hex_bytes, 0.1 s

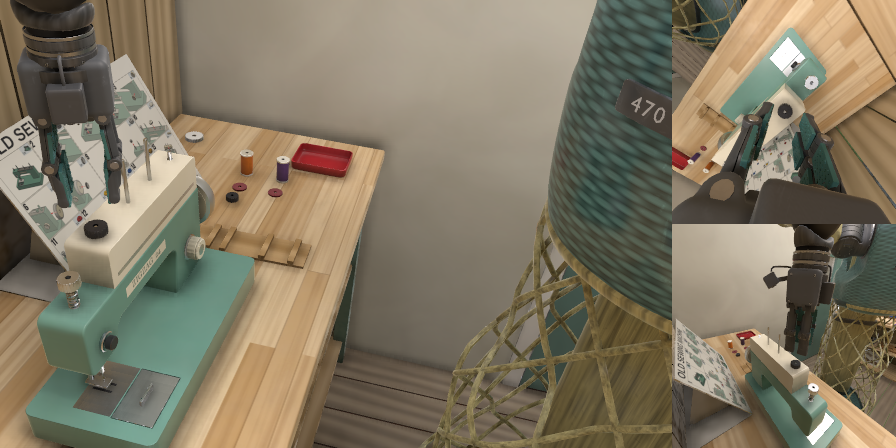R -249 368 569, 1 100 1, -96 1 -28, 38. Base. Camera 694, 5 58 81, 100 -9 0

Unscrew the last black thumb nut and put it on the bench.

7FC7F587D7F27FC851AC0800800800
